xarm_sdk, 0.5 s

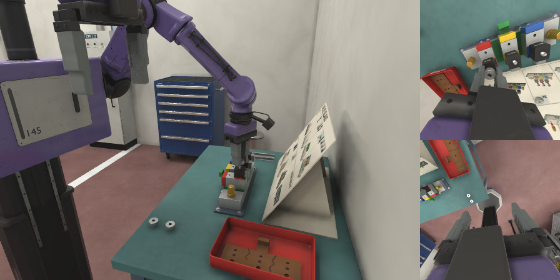R 478 -105 424, 0 0 -100, 0 -100 0, 94. L 517 301 135, 0 0 -100, 33 94 0, 25. Base. Camera 773 -366 468, -44 82 -35, 88 47 -2
right.set_servo_cartesian([478.2, -105.2, 424.4, -180.0, 0.0, -0.1])
right.set_gripper_position(850)
left.set_servo_cartesian([517.2, 301.0, 135.1, -179.9, 0.0, 160.7])
left.set_gripper_position(225)
base.move(0.0, 0.0, 0.0)

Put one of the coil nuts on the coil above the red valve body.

left.set_servo_cartesian([517.6, 301.0, 125.7, -179.9, 0.0, 160.7])
left.set_gripper_position(170)
base.move(0.2, -0.1, 0.0)
